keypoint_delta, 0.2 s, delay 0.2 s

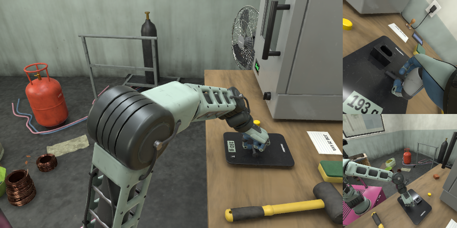R 261 594 663, 0 100 0, 100 0 -10, 8, tips 15 24 90, 15 54 91, 6 37 56, -8 34 51, -18 34 45. Camera 626, -2 55 83, 100 3 0

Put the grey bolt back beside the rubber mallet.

R501506500496499500505499499t500499500i500500500m500499506r500500503l501498503
